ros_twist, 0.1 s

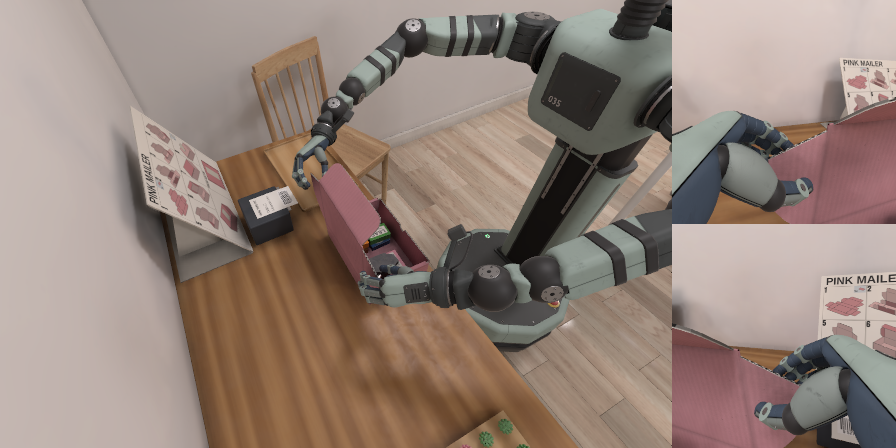R 720 -144 978, 16 82 -56, 98 -8 15, 29, tips 13 19 104, 18 60 105, 3 61 105, -11 61 102. L 718 139 978, 15 -82 -56, -99 -7 -15, 30, tips 13 -19 104, 18 -61 105, 3 -62 105, -10 -61 102. Base. Camera 900 433 1528, -23 -60 -76, -90 42 -6

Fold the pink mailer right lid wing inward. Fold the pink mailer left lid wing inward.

right_twist: {linear: {x: 0.000, y: 0.000, z: 0.000}, angular: {x: 0.00, y: 0.00, z: 0.00}}
right_gripper: {position: 0.028}
right_thumb: {thumb_x: 0.000, thumb_y: 0.028, thumb_z: 0.000}
right_index: {index_x: 0.000, index_y: -0.024, index_z: 0.000}
right_middle: {middle_x: 0.000, middle_y: 0.000, middle_z: 0.000}
right_ring: {ring_x: 0.000, ring_y: 0.000, ring_z: 0.000}
left_twist: {linear: {x: 0.000, y: 0.000, z: 0.000}, angular: {x: 0.00, y: 0.00, z: 0.00}}
left_gripper: {position: 0.025}
left_thumb: {thumb_x: -0.001, thumb_y: 0.035, thumb_z: 0.002}
left_index: {index_x: 0.000, index_y: 0.000, index_z: 0.000}
left_middle: {middle_x: 0.000, middle_y: 0.012, middle_z: 0.000}
left_ring: {ring_x: 0.000, ring_y: 0.009, ring_z: 0.000}
cmd_vel: {linear: {x: 0.000, y: 0.000}, angular: {z: 0.00}}
